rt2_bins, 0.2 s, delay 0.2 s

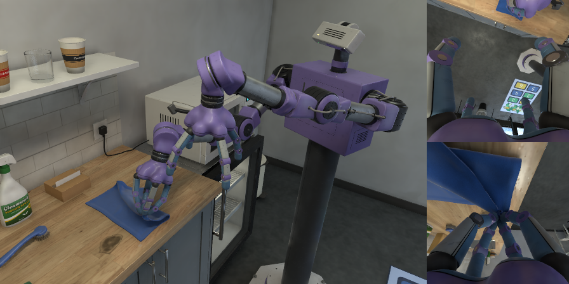R 872 -85 1001, 42 15 -90, 30 91 29, 0, tips 0 -11 180, 16 5 179, 2 6 181, -10 -1 181. L 776 139 1275, 2 -6 -100, -11 -99 6, 195, tips 0 110 179, 110 0 179, 0 -110 179, -110 0 179. Camera 1276 827 1772, -54 -71 -45, -81 58 5

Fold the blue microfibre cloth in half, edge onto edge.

0 131 129 116 128 125 128 255 128 133 124 122 128 123 128 122 123 134 128 123 128 128 128 128 128 128 0 128 128 128 128 128 128 128 128 128 128 128 128
